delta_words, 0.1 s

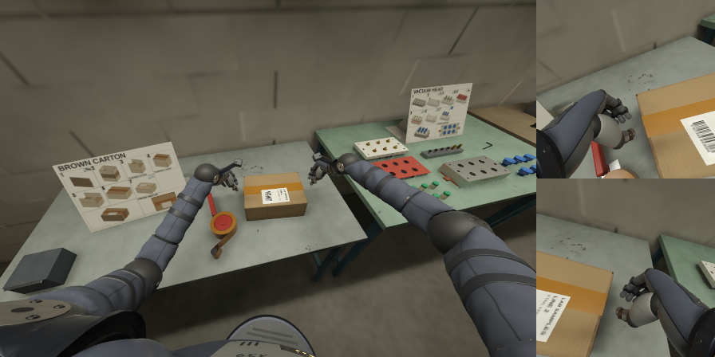R 193 593 545, -34 94 -4, 6 6 100, 18, tips 15 30 124, 21 63 125, 4 63 125, -12 64 122, -28 66 109. L -140 592 509, 34 94 4, 27 -6 -96, 18, tips 15 -30 124, 21 -63 126, 4 -63 125, -12 -64 122, -28 -66 109. Base. Head 9 47. Camera 1513, 0 73 68, 100 0 0

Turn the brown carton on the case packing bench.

R left 1 down 4 tipaway 0 close 1i500500500r500500500 L down 5 open 1t500500501i500500500m500500500r500500500l500500500 B500500500
